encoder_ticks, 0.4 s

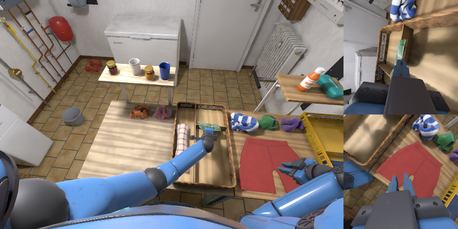R joints 58 2 121 27 -115 -94, 347 -467 244, 40 14 -91, 72 -66 21, 18. L joints -45 24 53 -37 -34 -29, 588 -185 105, 74 -26 -62, -64 0 -77, 2. Torso joints 801. Base. Head 6 54. Camera 103 7 917, 58 6 -81, 10 -99 0
2707,2067,3430,2356,743,973,18,1536,2325,2649,1623,1658,1718,2,801,0,0,2048,2113,2665

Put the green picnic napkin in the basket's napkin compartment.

2707,2066,3430,2356,743,973,18,1510,2294,2657,1588,1659,1774,3,801,0,0,2048,2113,2665
